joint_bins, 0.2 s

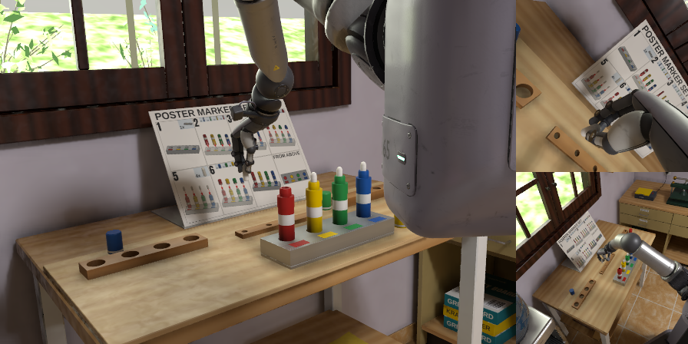R joints 137 34 -68 99 105 -30 -97, 255 -631 162, 0 0 -100, 54 -84 0, 5, tips 12 29 104, 19 46 105, 5 46 105, -9 36 47. Torso joints 834. Base. Camera 231 371 365, 0 -98 -21, -100 1 -4

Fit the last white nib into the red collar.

138 113 117 159 140 118 105 0 128 128 128 128 128 128 128 128 128 128 128 128 128 128 128 128
